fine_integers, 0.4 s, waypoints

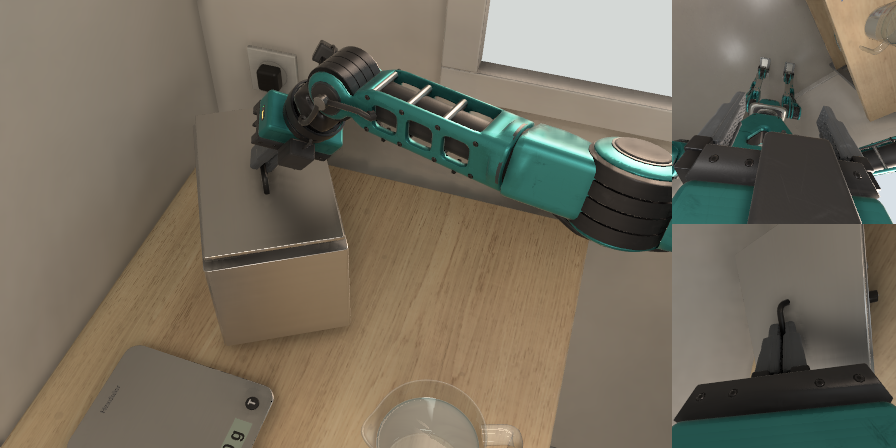R 532 -735 224, 33 -50 -80, -85 22 -49, 7. L 346 -32 444, 0 0 -100, 0 -100 0, 94. Camera 708 -78 866, -25 -61 -76, -91 42 -3
53155,-73476,22446,16871,-24360,9932,700,34554,-3238,44387,31411,22,1,9400

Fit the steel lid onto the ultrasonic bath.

53099,-73427,21507,16869,-24356,9941,0,34546,-3235,44382,31411,29,-2,9400
